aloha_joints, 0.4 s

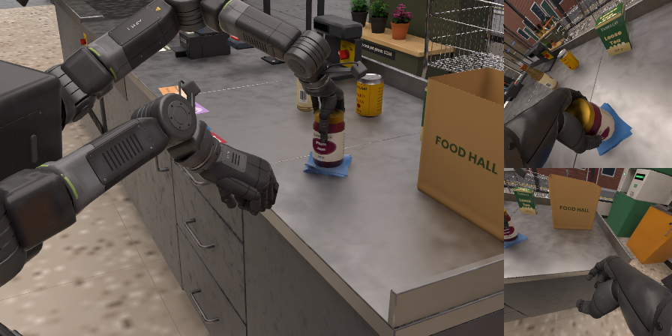R joints 107 24 -86 103 -110 61 -100, 511 79 117, -11 41 -91, 97 25 0, 27, tips 15 18 125, 15 76 125, 6 44 74, -10 40 66, -21 39 59. L joints -35 132 31 85 85 -83 108, 540 498 90, 0 0 -100, -10 -99 0, 63, tips 16 -11 124, 21 -89 125, 4 -89 126, -13 -83 122, -28 -84 110. Torso joints 185. Camera 828 -712 568, -33 85 -42, 93 36 -2
[-0.618, 2.302, 0.533, 1.481, 1.484, -1.444, 1.892, 0.65, 0.016, -0.011, 0.124, 0.021, -0.089, 0.125, 0.004, -0.089, 0.126, -0.013, -0.083, 0.122, -0.028, -0.084, 0.110, 1.861, 0.411, -1.500, 1.803, -1.916, 1.060, -1.738, 0.28, 0.015, 0.018, 0.125, 0.015, 0.076, 0.125, 0.006, 0.044, 0.074, -0.010, 0.040, 0.066, -0.021, 0.039, 0.059, 0.185]

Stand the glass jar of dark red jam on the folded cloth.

[-0.632, 2.303, 0.531, 1.485, 1.480, -1.434, 1.904, 0.50, 0.018, -0.044, 0.117, 0.020, -0.064, 0.123, 0.005, -0.078, 0.124, -0.013, -0.083, 0.122, -0.028, -0.084, 0.110, 1.861, 0.411, -1.500, 1.803, -1.916, 1.059, -1.738, 0.28, 0.015, 0.018, 0.125, 0.015, 0.076, 0.125, 0.006, 0.043, 0.074, -0.010, 0.040, 0.066, -0.021, 0.039, 0.059, 0.185]
